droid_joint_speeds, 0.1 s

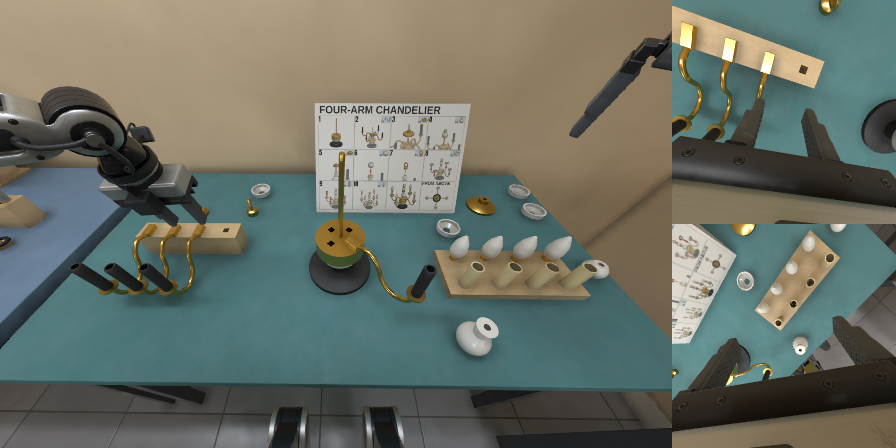R joints 153 71 -121 113 -72 104 -102, 364 -351 356, 20 -8 -98, -64 -77 -7, 110. L joints 119 65 -122 115 -91 71 -127, 438 294 164, 22 0 -97, 7 -100 2, 45. Torso joints 361. Base. Head 0 46. Camera 121 0 475, 70 0 -72, 0 -100 0

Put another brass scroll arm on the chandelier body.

[0.00, 0.00, 0.00, 0.00, 0.00, 0.00, 0.00, 0.00, -0.24, -0.09, 0.01, -0.60, 0.11, -0.22, -0.73, 0.59, 0.000, 0.000, 0.000, 0.00, 0.00, 0.00]
